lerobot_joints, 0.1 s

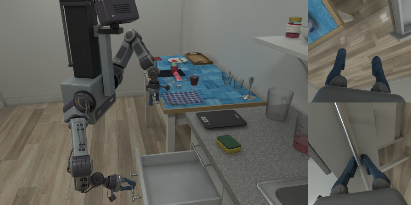R joints 38 48 39 99 -84 17 -38, 279 -214 651, 87 35 -34, -32 -13 -94, 5. L joints 162 30 27 135 42 -33 -26, 290 220 921, 0 0 -100, -35 -94 0, 58. Torso joints 384. Base. Camera 622 -1148 1546, -22 89 -41, 97 23 -1
{"right_j1.pos": 37.6, "right_j2.pos": 48.4, "right_j3.pos": 38.9, "right_j4.pos": 99.1, "right_j5.pos": -83.6, "right_j6.pos": 16.8, "right_j7.pos": -38.2, "right_grip.pos": 6, "left_j1.pos": 162.4, "left_j2.pos": 30.3, "left_j3.pos": 26.8, "left_j4.pos": 135.1, "left_j5.pos": 42.5, "left_j6.pos": -32.9, "left_j7.pos": -25.8, "left_grip.pos": 81, "t1.pos": 383.9, "forward.pos": 0.0, "left.pos": 0.0, "turn_left.pos": 0.0}

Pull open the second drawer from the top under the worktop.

{"right_j1.pos": 27.2, "right_j2.pos": 53.0, "right_j3.pos": 44.4, "right_j4.pos": 100.3, "right_j5.pos": -85.6, "right_j6.pos": 9.0, "right_j7.pos": -41.9, "right_grip.pos": 0, "left_j1.pos": 162.4, "left_j2.pos": 30.3, "left_j3.pos": 26.8, "left_j4.pos": 135.3, "left_j5.pos": 42.5, "left_j6.pos": -32.8, "left_j7.pos": -25.7, "left_grip.pos": 81, "t1.pos": 384.1, "forward.pos": -0.1, "left.pos": 0.2, "turn_left.pos": 0.0}
